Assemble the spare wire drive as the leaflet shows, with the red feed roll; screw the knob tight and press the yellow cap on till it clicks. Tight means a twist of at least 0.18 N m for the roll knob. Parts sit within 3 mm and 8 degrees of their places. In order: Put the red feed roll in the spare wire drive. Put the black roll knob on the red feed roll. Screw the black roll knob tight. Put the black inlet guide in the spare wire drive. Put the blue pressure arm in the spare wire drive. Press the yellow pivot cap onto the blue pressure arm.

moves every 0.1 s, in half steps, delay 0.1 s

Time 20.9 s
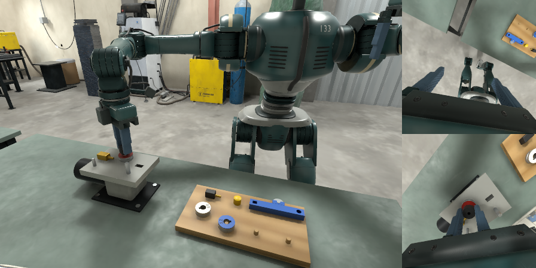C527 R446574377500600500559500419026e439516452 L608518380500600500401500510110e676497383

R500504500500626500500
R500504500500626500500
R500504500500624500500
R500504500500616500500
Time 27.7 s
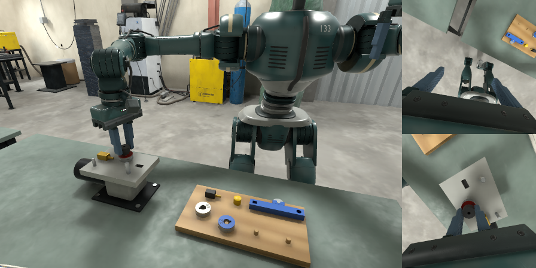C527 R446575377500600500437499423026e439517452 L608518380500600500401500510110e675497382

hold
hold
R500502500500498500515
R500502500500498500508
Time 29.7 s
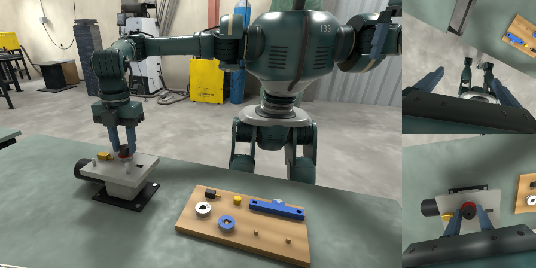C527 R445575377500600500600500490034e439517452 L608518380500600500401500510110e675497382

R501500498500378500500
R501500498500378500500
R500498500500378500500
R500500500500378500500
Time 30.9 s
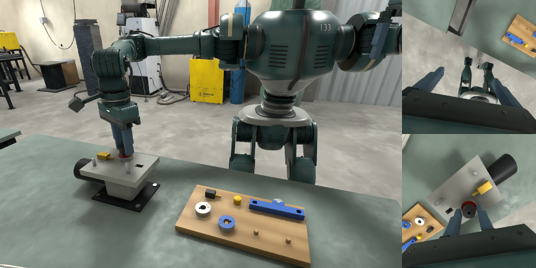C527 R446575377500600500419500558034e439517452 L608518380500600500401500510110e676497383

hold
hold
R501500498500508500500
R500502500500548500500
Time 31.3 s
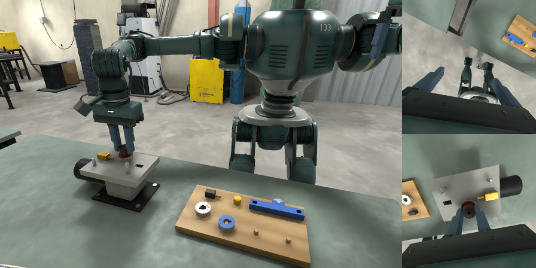C527 R446575377500600500404500529027e439517452 L608518380500600500401500510110e676497383

R500502500500592500500
R500500500500616500500
R500500497500622500500
R500500500500622500500
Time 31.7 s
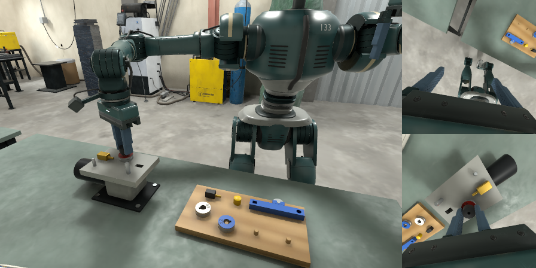C527 R446575376500600500433500574027e439517452 L608518380500600500401500510110e676497383

R500500500500622500500
R500500500500622500500
R500500500500622500500e500494497 Le499500502
R500500500500624500500
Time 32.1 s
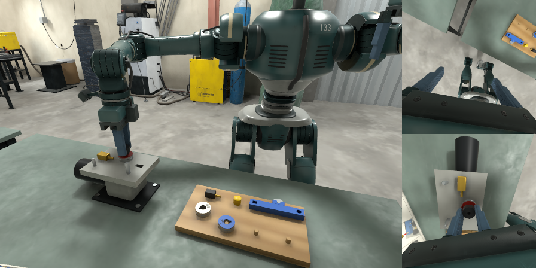C527 R446575376499600500513500599027e439518451 L608518380500600500401500510110e676497383

R500500500500624500500
R500502500500622500500
R500502500500622500500
R500502500500622500500
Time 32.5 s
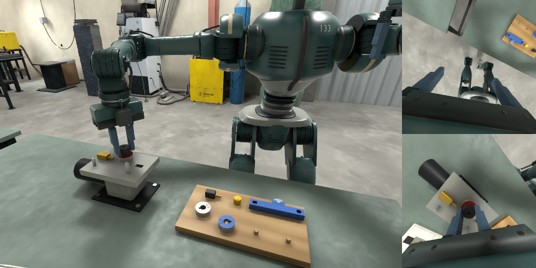C527 R445575376500600500585500553027e439517451 L608518380500600500401500510110e675497383

R500502500500622500500
R502502501500622500500
R502502501500622500500
R502502501500622500500
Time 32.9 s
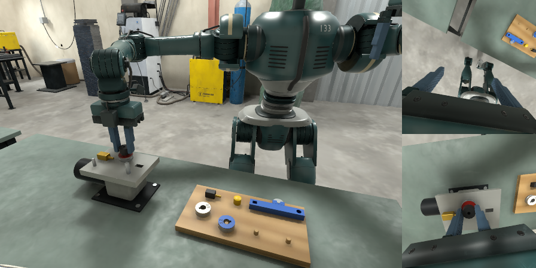C527 R445575377500600500595500469027e439517451 L608518380500600500401500510110e675497383

R502502501500622500500
R502502501500622500500
R502502501500624500500
R502502501500622500500
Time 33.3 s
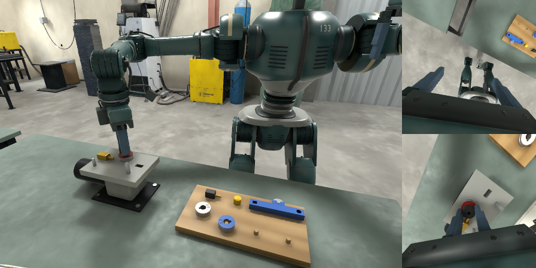C527 R445575377500600500538500407027e439518451 L608518380500600500401500510110e675497383

R503502500500622500500
R503502500500622500500
R503502500500614500500
R503502500500574500500
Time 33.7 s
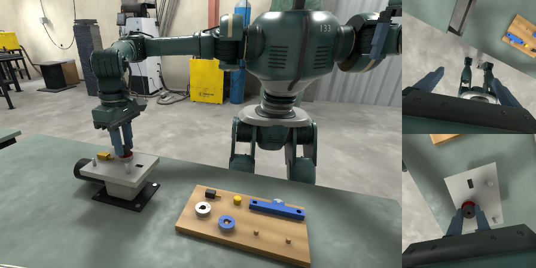C527 R446575377500600500453500412027e439518451 L608518380500600500401500510110e676497383

hold
R501502498500504500500
hold
R501502498500500500514
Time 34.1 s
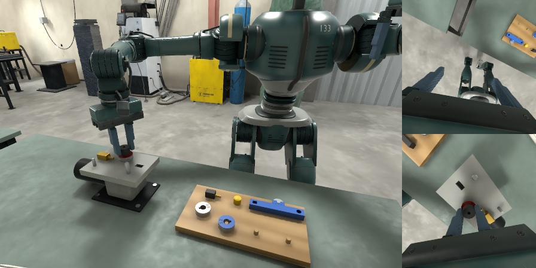C527 R446575377500600500427500432027e439518452 L608518380500600500401500510110e676497383

R501502498500500500508
hold
hold
R499500502500492500500
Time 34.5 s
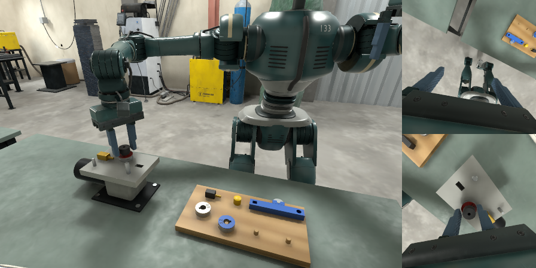C527 R446575377500600500427500432035e439518451 L608518380500600500401500510110e676497383

R500500500500452500500
R500500500500406500500
R500500500500382500500
R500498500499378502500
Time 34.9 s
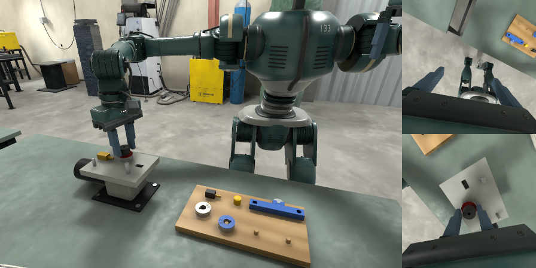C527 R446575377500600500453500412035e439518451 L608518380500600500401500510110e676497383

R500498500499378502500
R500500500500378500500
R499502502500378500500
R500500500500378500500
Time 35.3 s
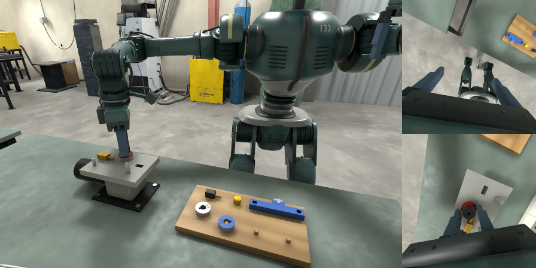C527 R446575377500600500537500407035e439518451 L608518380500600500401500510110e676497383

R500498500500378500500
R500500500500378500500
R500502500500378500500
R500500500500378500500
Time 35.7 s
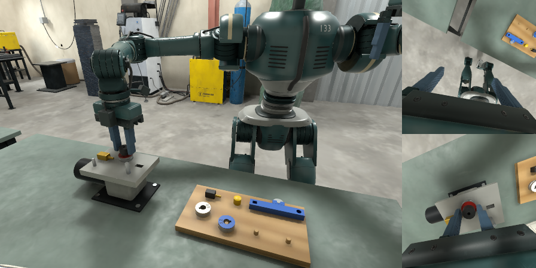C527 R445575377500600500595500469035e439518451 L608518380500600500401500510110e676497383

R500498500500378500500
R498498499500378500500
R498500499500378500500
R500500500500378500500
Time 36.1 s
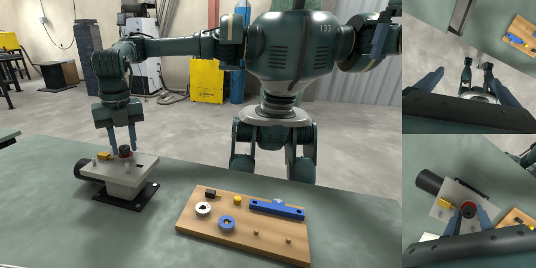C527 R445575377500600500585500553035e439518451 L608518380500600500401500510110e676497383

R500500500500378500500
R500500500500378500500
R500500500500378500500
R500500500500378500500e498494499
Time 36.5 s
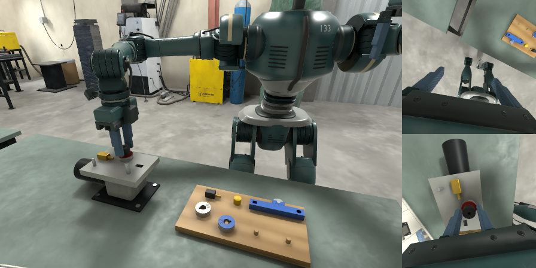C527 R445575376500600500514500599035e439519451 L608518380500600500401500510110e676497383

R500500500500378500500
R500500500500378500500
R502502501500378500500
R500500500500386500465
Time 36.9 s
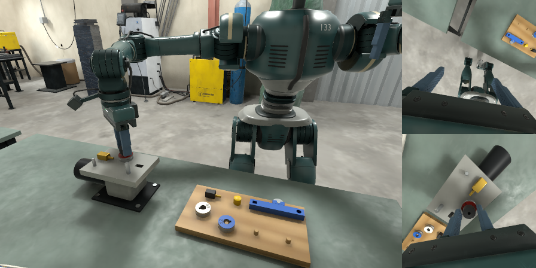C527 R446575376500600500433500575035e439518452 L608518380500600500401500510110e676497383

R499500502500426500500
R500500500500470500500
R500500500
hold
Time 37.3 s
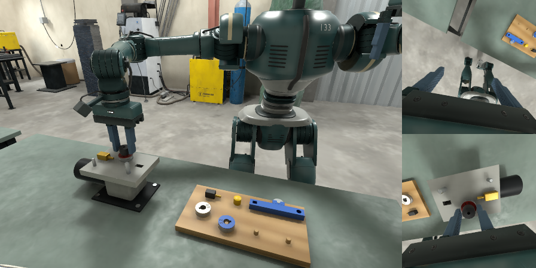C527 R446575377500600500404500529035e439518452 L608518380500600500401500510110e676497383

hold
hold
hold
R500500500500508500500
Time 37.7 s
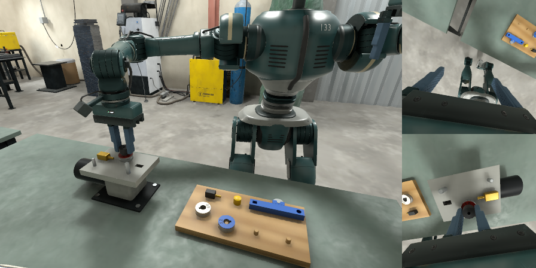C527 R446575377500600500404500529027e439518452 L608518380500600500401500510110e676497383

R500500500500548500500
R500500500500594500500
R500500500500618500500
R500500500500622500500
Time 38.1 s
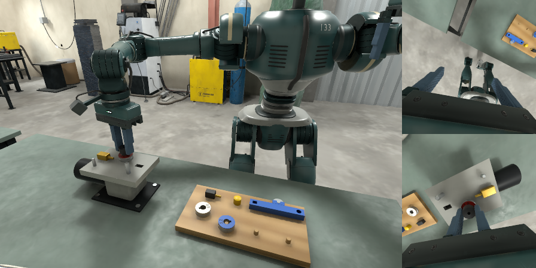C527 R446575376500600500419500558026e439518452 L608518380500600500401500510110e676497383

R499500502500622500500
R499500502500622500500
R499500502500622500500
R497500500500622500500
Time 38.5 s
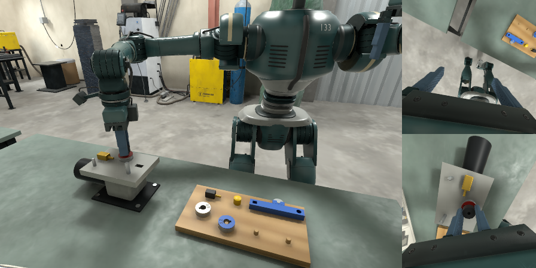C527 R446575376500600500492500600026e439518452 L608518380500600500401500510110e676497383

R499500502500622500500
R499500502500622500500
R499500502500622500500
R499500502500622500500
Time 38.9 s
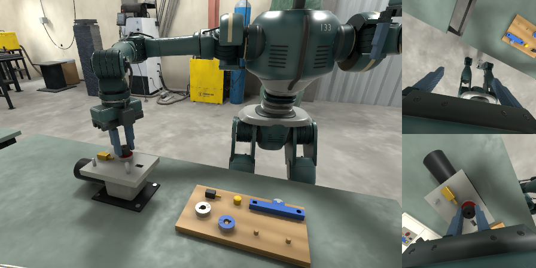C527 R445575376500600500571500570026e439519452 L608518380500600500401500510110e676497383

R499500502500624500500e497494500
R499500502500624500500
R502500501500622500500
R502500501500622500500
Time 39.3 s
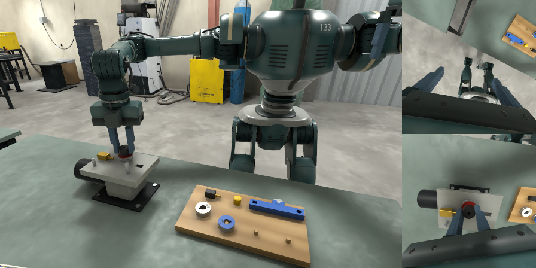C527 R445575377500600500600500490026e439518451 L608518380500600500401500510110e676497383

R502500501500622500500
R502500501500622500500
R502500501500622500500
R502500501500622500500
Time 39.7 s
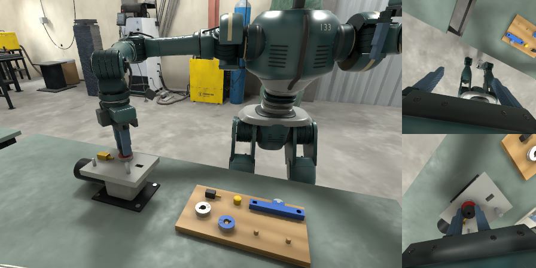C527 R445575377500600500557500418026e439518451 L608518380500600500401500510110e676497383

R502500501500622500500
R503500500500622500500
R503500500500622500500
R503500500499614502500
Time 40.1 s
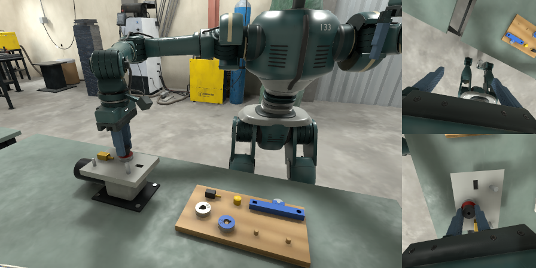C527 R446575377500600500473500404026e439519451 L608518380500600500401500510110e676497383

R503500500499574502500
hold
R503500500500504500500
hold
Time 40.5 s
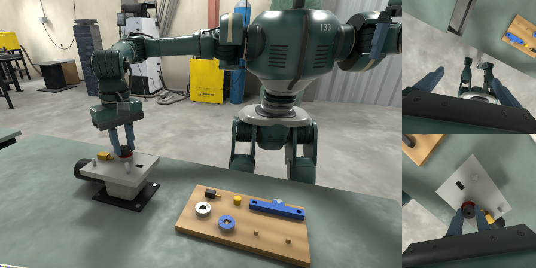C527 R446575377500600500427500432026e439519451 L608518380500600500401500510110e676497383

R501500498500500500515
R503500500500500500508
hold
hold
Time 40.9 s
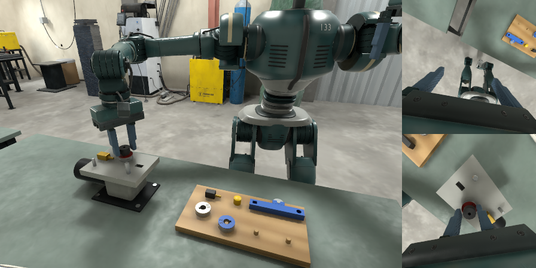C527 R446575377500600500427500432034e439519451 L608518380500600500401500510110e676497383

R497500500500490500500
R498500499500450500500
R500500500500408500500
R500500500500384500500
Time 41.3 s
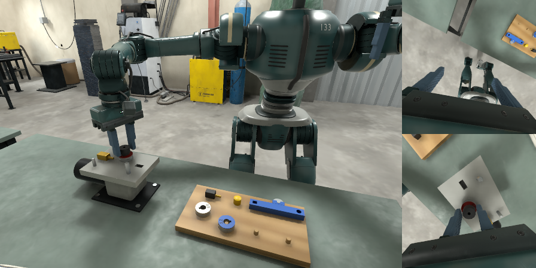C527 R446575377500600500444500417034e439519451 L608518380500600500401500510110e676497383

R500500500500378500500
R500500500500378500500
R500500500500378500500
R500500500500378500500
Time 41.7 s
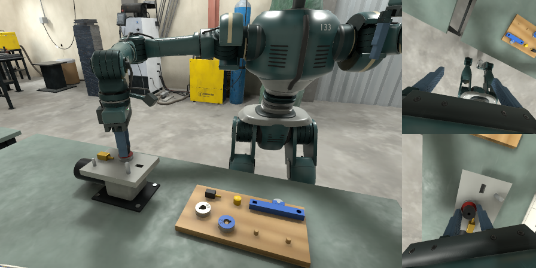C527 R446575377500600500527500404034e439519451 L608518380500600500401500510110e676497383

R500500500500378500500
R500500500500378500500
R500500500500378500500
R500500500500378500500
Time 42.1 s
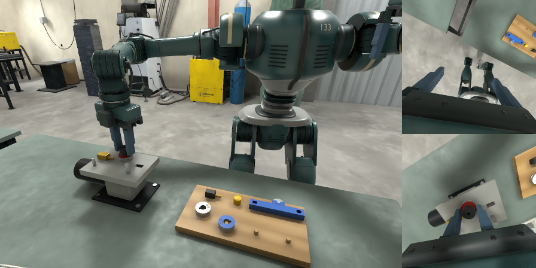C527 R445575377500600500591500459034e439519451 L608518380500600500401500510110e676497383

R500500500500378500500
R500500500500378500500
R500500500500378500500
R499500502500378500500
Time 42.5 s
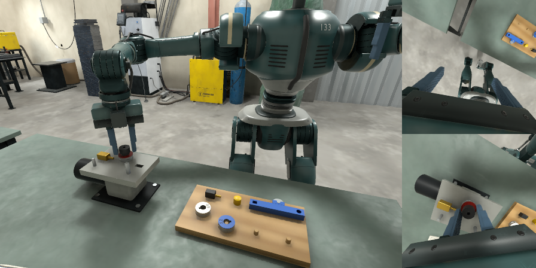C527 R446575376500600500590500543034e439519451 L608518380500600500401500510110e676497383

R499500502500378500500
R500500500501378498500
R501500498501378498500
R500500500500376500500
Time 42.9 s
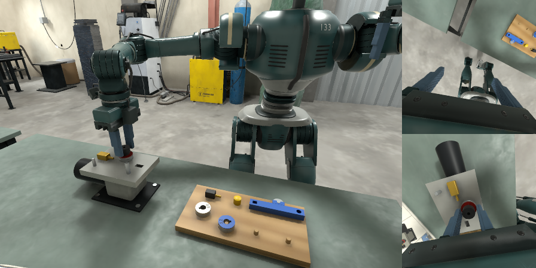C527 R446575376500600500525500597034e439519452 L608518380500600500401500510110e676497383

R500500500500378500500
R500500500500378500500
R498500499500378500500
R498500499500378500500e497492500
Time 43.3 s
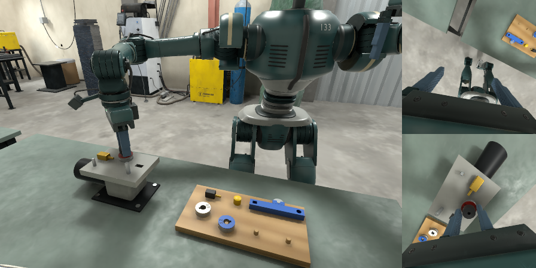C527 R446575376500600500442500581034e439519451 L608518380500600500401500510110e676497383

R500500500500386500466
R500498500500426500500
hold
hold
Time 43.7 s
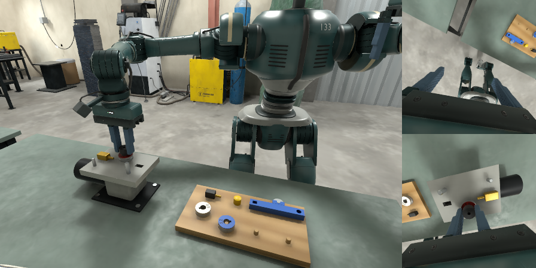C527 R446575376500600500404500529026e439518451 L608518380500600500401500510110e676497383

R500500500500508500500
R500500500500546500500
R500500500500590500500
R500500500500614500500
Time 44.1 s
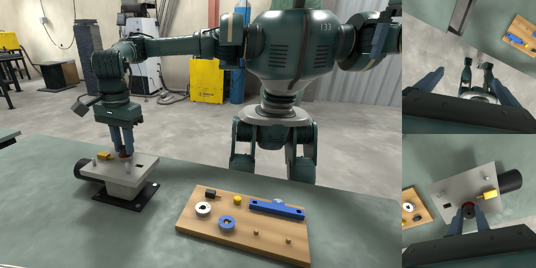C527 R446575376500600500413500548026e439519451 L608518380500600500401500510110e676497383

R500500500500616500500
R500500500500616500500
R500500500500618500500
R500500500500618500500
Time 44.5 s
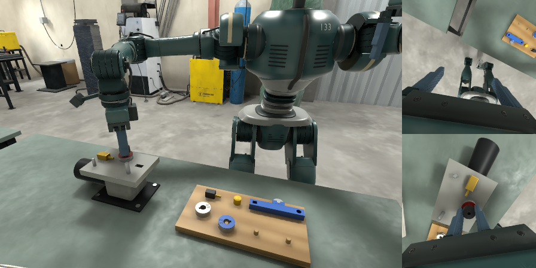C527 R446575376500600500477500597026e439519451 L608518380500600500401500510110e676497383

R500500500500618500500
R500500500500618500500
R500500500500618500500
R500500500500618500500
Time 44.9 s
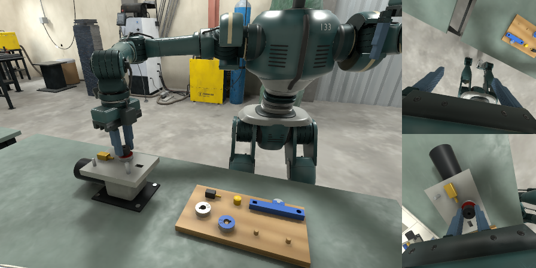C527 R445575376500600500557500582026e439519452 L608518380500600500401500510110e676497383

R500500500500618500500
R500500500500618500500
R500500500500618500500
R500500500500618500500
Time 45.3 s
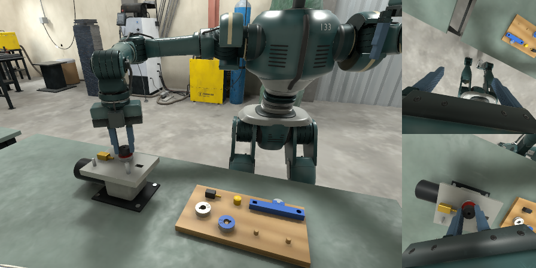C527 R445575377500600500599500512026e439519452 L608518380500600500401500510110e676497383

R500500500500618500500
R500500500500618500500
R500500500500618500500
R500500500500618500500
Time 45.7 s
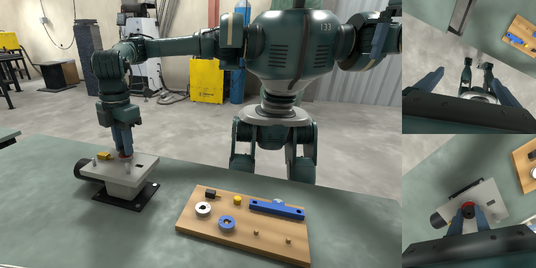C527 R445575377500600500575500434026e439519452 L608518380500600500401500510110e676497383

R500500500500618500500
R500500500500616500500
R500500500500618500500
R500500500500618500500e497492500
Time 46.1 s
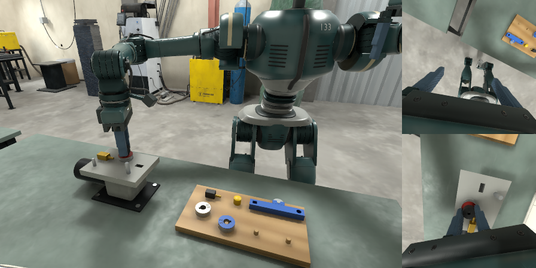C527 R446575377500600500502500400026e439520451 L608518380500600500401500510110e676497383

R500500500500612500500
R500500500500574500500
R500500500500532500500
hold
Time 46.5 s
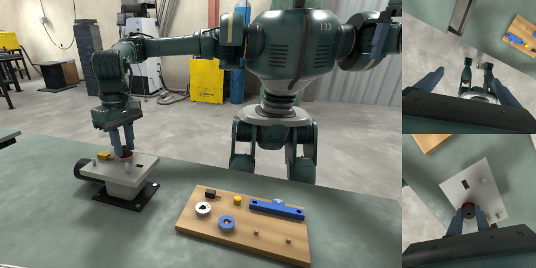C527 R446575377500600500443500418027e439519451 L608518380500600500401500510110e676497383

hold
R500500500500502500515
R500500500500502500510
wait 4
R500500500500502500500
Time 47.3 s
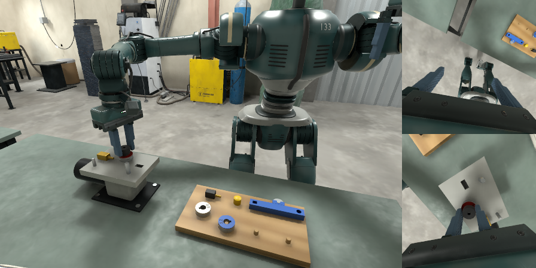C527 R446575377500600500442500418033e439519451 L608518380500600500401500510110e676497383

hold
R500498500
R500480500
R507462498
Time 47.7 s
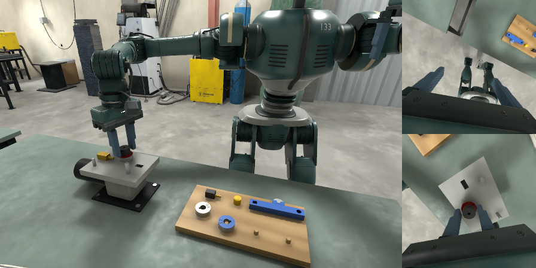C527 R446575377500600500442500419037e439519451 L608518380500600500401500510110e676497383

R543454492500494500503
R588458482500488500497
R618476473500484500500
R631494470500482500500
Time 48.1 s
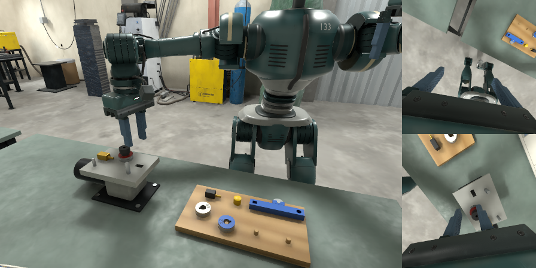C527 R458566374500600499446499416033e439519448 L608518380500600500401500510110e676497383

R632512469501480498500
R629522469501480498500e529532412
R622538468500480500500
R611554470500482500503
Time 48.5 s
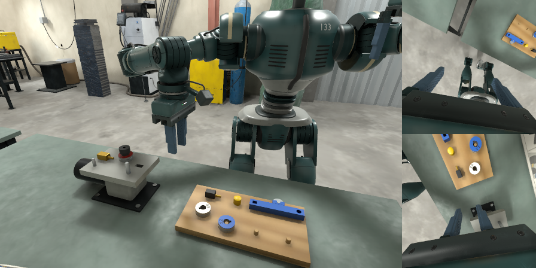C527 R485569368500600500458500409034e444526432 L608518380500600500401500510110e676497383

R589580477500484500500
R564594485500488500500
R535580492498492499496
R514554496
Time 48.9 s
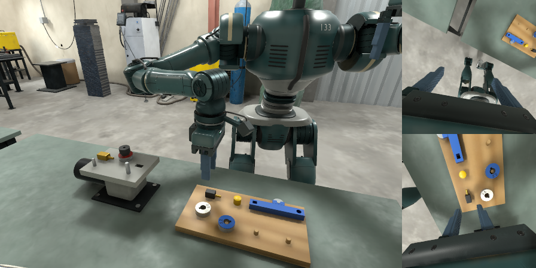C527 R501585363499600500468500405036e451535419 L608518380500600500401500510110e676497383

R503532500
R500518500
hold
hold
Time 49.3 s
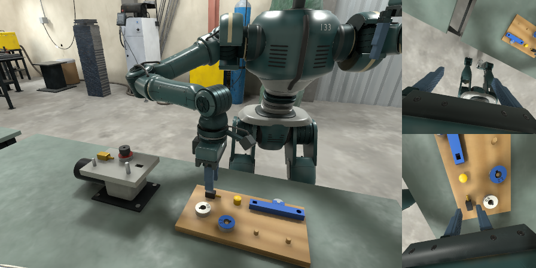C527 R502592363500600499469500405032e452539419 L608518380500600500401500510110e676497383

hold
R500500500
R500504500
R499514502
R499528502
R497536500
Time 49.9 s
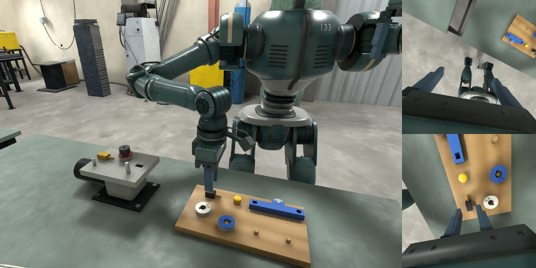C527 R502593363500600499469500405032e452539420 L608518380500600500401500510110e676497383

R498538499
R500528500
R500516500500502500468
hold
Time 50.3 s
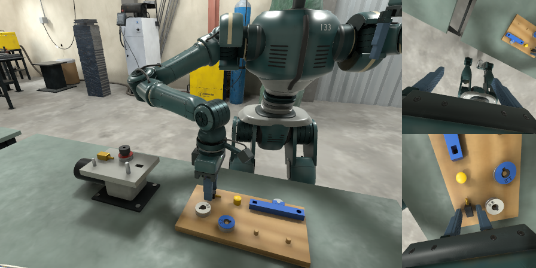C527 R502600363500600500469500405032e453541420 L608518380500600500401500510110e676497383

hold
hold
hold
hold
